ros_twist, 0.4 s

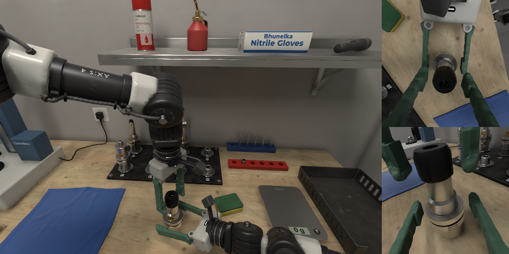R 583 97 959, 45 84 -31, 88 -47 0, 90. L 578 93 1048, 0 0 -100, -83 55 0, 66. Camera 204 7 1490, 88 6 -46, 7 -100 0

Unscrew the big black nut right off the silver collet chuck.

right_twist: {linear: {x: 0.001, y: 0.005, z: -0.001}, angular: {x: 0.00, y: 0.00, z: 0.01}}
right_gripper: {position: 0.045}
left_twist: {linear: {x: 0.000, y: 0.000, z: 0.000}, angular: {x: 0.00, y: 0.00, z: -0.54}}
left_gripper: {position: 0.066}
